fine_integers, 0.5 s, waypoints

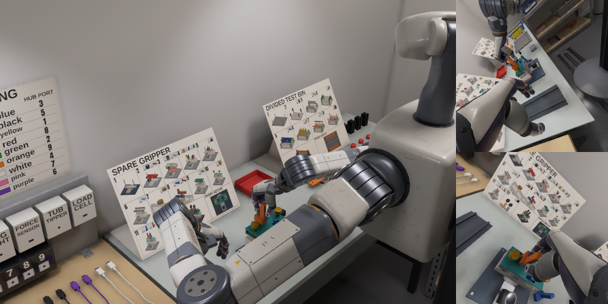R 483 23 144, 2 3 -100, 100 4 2, 6, tips 17 30 124, 16 57 125, 6 45 62, -10 43 56, -22 42 51. L 415 297 168, 0 0 -100, -8 100 0, 67, tips 15 -6 124, 24 -88 126, 7 -88 126, -10 -40 66, -22 -39 59. Base. Camera -325 947 1059, 63 -60 -50, -69 -72 0
48306,2345,14410,-21677,-22666,-566,560,1689,3043,12386,1585,5724,12495,636,4483,6232,-993,4283,5623,-2180,4160,5118,41468,29692,16818,1335,-31387,16,6724,1503,-577,12434,2399,-8793,12552,668,-8810,12556,-973,-4046,6574,-2169,-3868,5928,0,0,0

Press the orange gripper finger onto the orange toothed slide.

48333,2354,19016,-21683,-22635,-483,0,1745,5241,11592,1979,3578,11556,632,4491,6233,-1004,4308,5613,-2119,4072,5183,41507,29700,16813,1334,-31382,18,6733,1508,-587,12436,2395,-8830,12547,664,-8856,12556,-975,-4047,6587,-2152,-3869,5933,0,3,-1
